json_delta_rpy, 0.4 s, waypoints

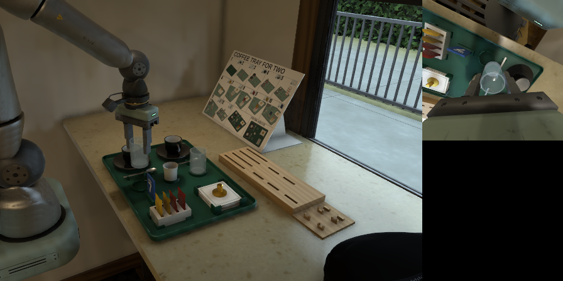R 334 14 122, 0 1 -100, -49 87 1, 49. Base. Camera 39 -835 566, 48 77 -43, 86 -51 3

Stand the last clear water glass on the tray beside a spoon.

{"arm": {"position": {"x": -6.2, "y": -23.6, "z": -43.0}, "rotation": {"roll": -0.4, "pitch": 0.1, "yaw": 0.1}, "grip": 0.39}, "base": {"forward": 0.0, "left": -0.2, "turn_left": 0.0}}
